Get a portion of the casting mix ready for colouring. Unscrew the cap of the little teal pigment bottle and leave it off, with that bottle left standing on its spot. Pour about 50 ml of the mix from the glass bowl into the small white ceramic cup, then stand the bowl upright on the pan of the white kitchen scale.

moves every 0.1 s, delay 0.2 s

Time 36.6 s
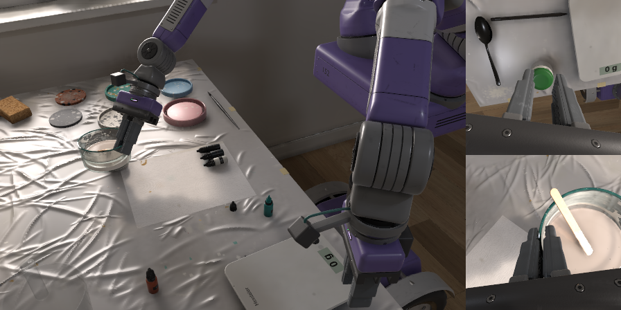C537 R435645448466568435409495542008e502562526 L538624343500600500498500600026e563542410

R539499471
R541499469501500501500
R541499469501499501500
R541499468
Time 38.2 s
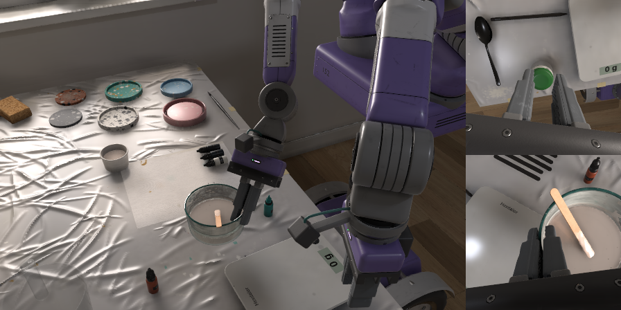C537 R501646395467575443409492541008e528551484 L539624343500600500498500600026e563542410

R540500469501500501500
R541500469
R539501470
R533508475501499501500
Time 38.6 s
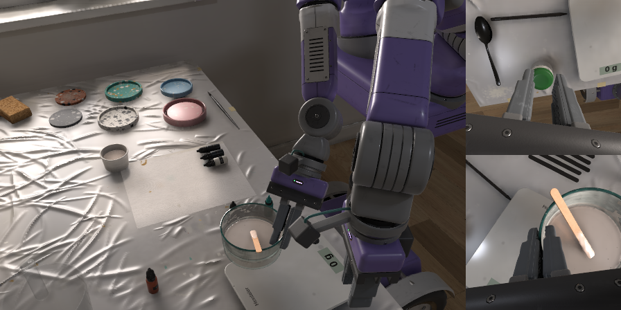C537 R519646381467576444409491541008e541554473 L539624343500600500498500600026e563542410

R524515482
R512518491
R503516497
R499511500
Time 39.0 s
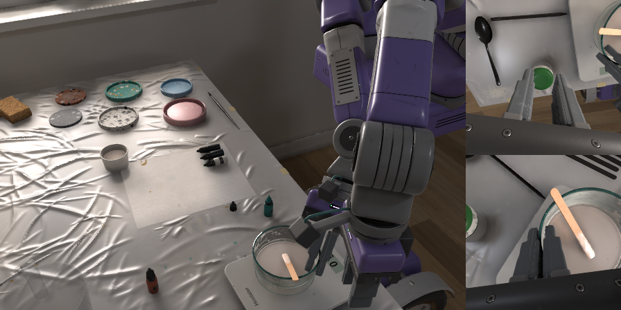C537 R532652371467576444409491540008e550563466 L539624343500600500498500600026e563542410

R499506501
R500502501
hold
hold
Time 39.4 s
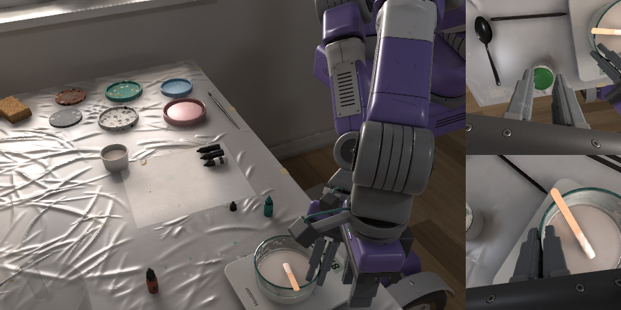C537 R532656371467576444409490540008e551568465 L539624343500600500498500600026e563542410

hold
R500501500500501500518
hold
hold
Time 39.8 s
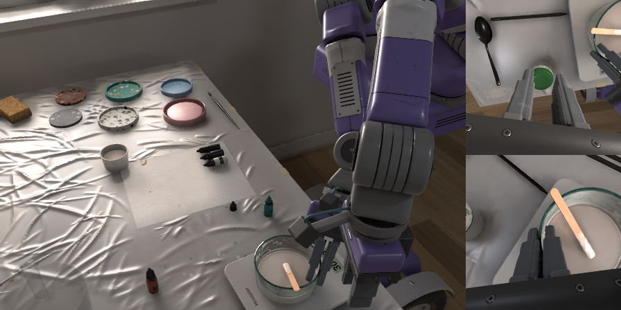C537 R532656371467576444409491541008e551568465 L539624343500600500498500600026e563542410

R500501500500500500500
hold
hold
R500497500
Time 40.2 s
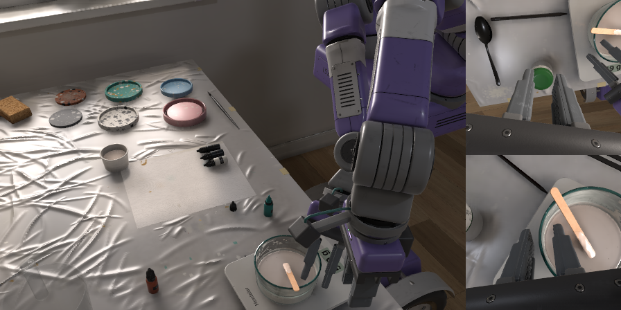C537 R532657371467576444409491541026e551569465 L539624343500600500498500600026e563542410

R499492500
R499482500e500485502
R500469501500500500505
R503459507500500500510
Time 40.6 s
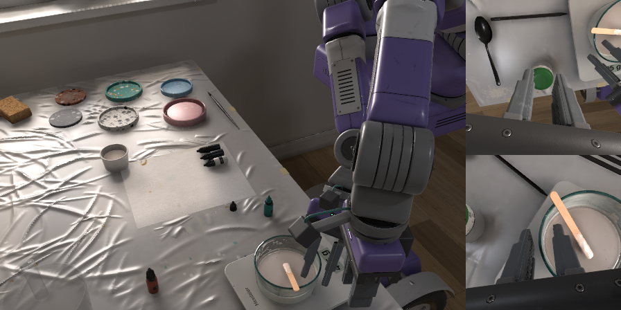C537 R531654371467576444409491541026e551568465 L539624343500600500498500600026e563542410

R506458521
R508461533500500500519
R511465540
R512470541501500500513
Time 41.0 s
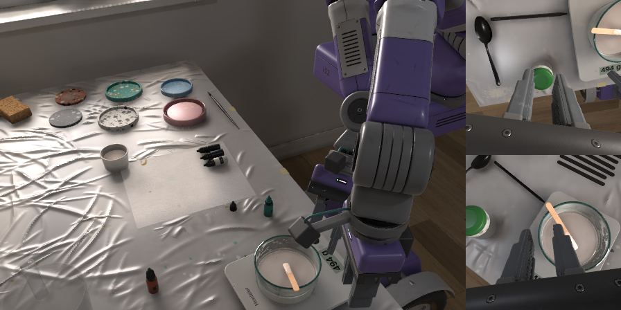C537 R533637376467576444409491541033e550552469 L539624343500600500498500600026e563542410

R511474538
R509480531
R506487520
R503494511
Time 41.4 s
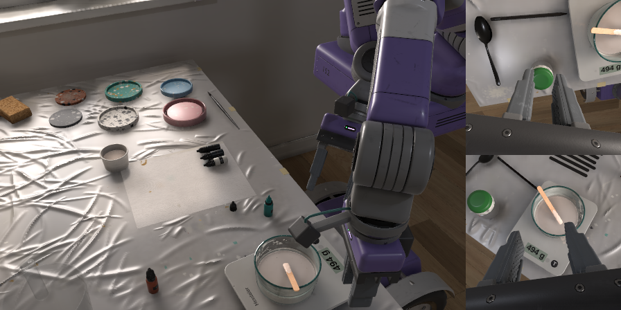C537 R538624393467576444409491541053e551531480 L539624343500600500498500600026e563542410

R501498504
R500500501500500500505
hold
hold
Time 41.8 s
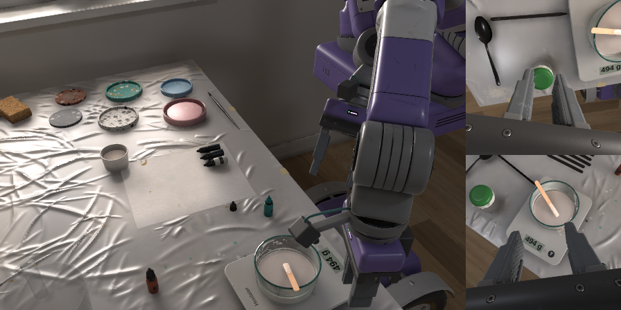C537 R539621397467576444409491541053e552526485 L539624343500600500498500600026e563542410

hold
R500500500500500500497
hold
hold
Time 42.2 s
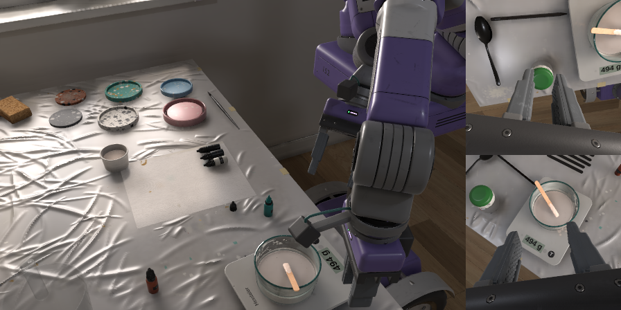C537 R539621397467576444409491541058e552526485 L539624343500600500498500600026e563542410

hold
hold
hold
hold
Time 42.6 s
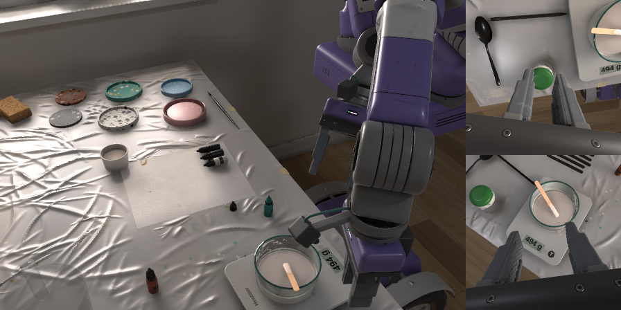C537 R539621397467576444409491541055e552526485 L539624343500600500498500600026e563542410

hold
hold
hold
hold
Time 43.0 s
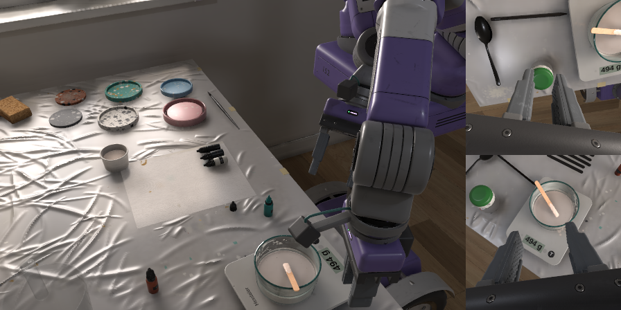C537 R539621397467576444409491541055e552526485 L539624343500600500498500600026e563542410

hold
hold
hold
hold
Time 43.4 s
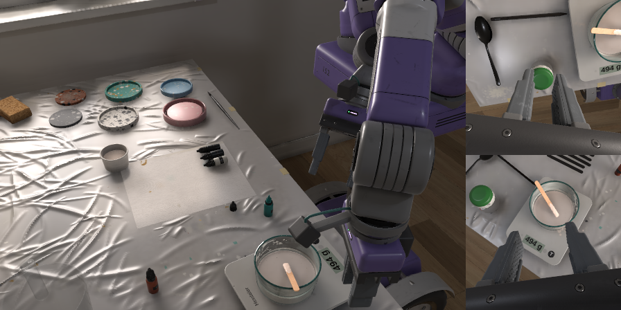C537 R539621397467576444409491541055e552526485 L539624343500600500498500600026e563542410

hold
hold
hold
hold
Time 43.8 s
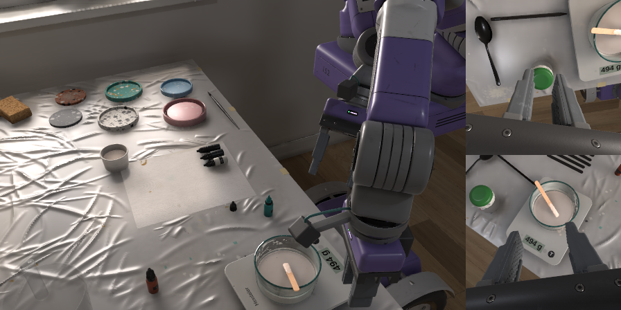C537 R539621397467576444409491541055e552526485 L539624343500600500498500600026e563542410

done
